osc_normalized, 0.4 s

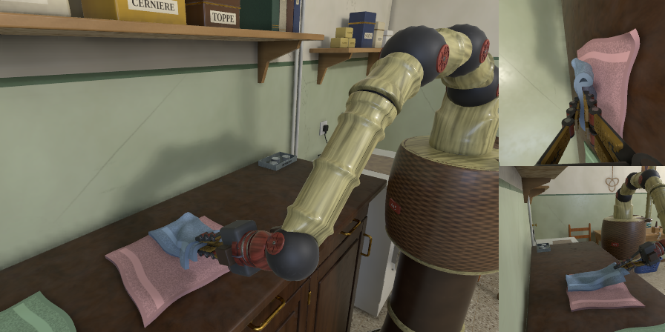R 794 237 86, 56 -72 -41, -24 32 -91, 5. Camera 736 820 493, -7 -93 -36, -100 8 -1

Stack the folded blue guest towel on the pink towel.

[-0.088, 0.121, -0.230, -0.060, -0.048, 0.006, 1.00]
